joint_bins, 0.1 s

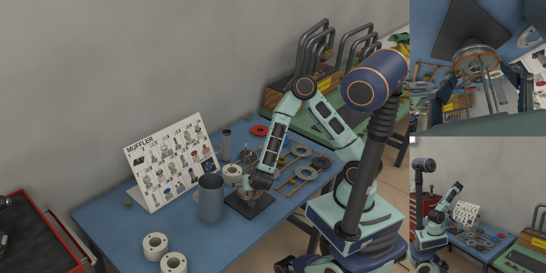R joints -22 46 58 129 -85 82 159, 329 272 95, 64 -26 -72, 38 92 0, 107. Torso joints 282. Base. Camera -637 945 1144, 74 -36 -57, -44 -90 0

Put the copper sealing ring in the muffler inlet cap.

127 129 127 128 127 128 130 191 127 128 128 128
